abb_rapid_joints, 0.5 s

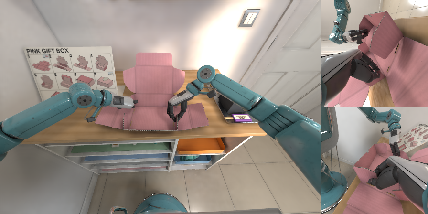R joints 72 32 -61 85 105 -82 -31, 455 -88 50, -40 5 -92, 9 100 1, 0, tips 16 40 123, 20 52 125, 3 53 125. L joints 64 50 -61 111 72 -46 -55, 547 132 53, 62 -6 -78, 9 100 -1, 0, tips 13 -39 124, 21 -51 125, 1 -51 124. Torso joints 259. Base. Camera 165 -4 453, 67 -3 -74, -4 -100 0
T_ROB_R: MoveAbsJ [71.9,32.0,-61.5,85.1,105.3,-82.3,-30.9], vmax, fine, tool0;
T_ROB_R: g_MoveTo 0.0;
T_ROB_R: Set_thumb [16.2,40.5,123.4];
T_ROB_R: Set_index [20.5,51.7,124.8];
T_ROB_R: Set_middle [2.6,52.6,124.9];
T_ROB_L: MoveAbsJ [64.2,49.6,-61.0,110.6,71.5,-46.5,-55.2], vmax, fine, tool0;
T_ROB_L: g_MoveTo 0.0;
T_ROB_L: Set_thumb [13.4,-38.9,123.8];
T_ROB_L: Set_index [21.1,-50.5,124.9];
T_ROB_L: Set_middle [1.5,-50.8,124.1];
Set_torso [259.4];
Set_base [0.0,0.0,0.0];

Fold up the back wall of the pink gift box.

T_ROB_R: MoveAbsJ [71.9,29.2,-62.3,78.6,105.6,-84.5,-35.5], vmax, fine, tool0;
T_ROB_R: Set_thumb [19.8,71.2,107.5];
T_ROB_R: Set_index [19.2,30.5,113.4];
T_ROB_R: Set_middle [4.3,42.9,119.6];
T_ROB_L: MoveAbsJ [61.3,50.6,-61.6,113.2,66.4,-45.0,-51.3], vmax, fine, tool0;
T_ROB_L: Set_thumb [19.5,-71.1,106.9];
T_ROB_L: Set_index [18.8,-29.6,113.8];
T_ROB_L: Set_middle [4.8,-39.9,118.7];
Set_base [-0.2,-0.1,0.0];
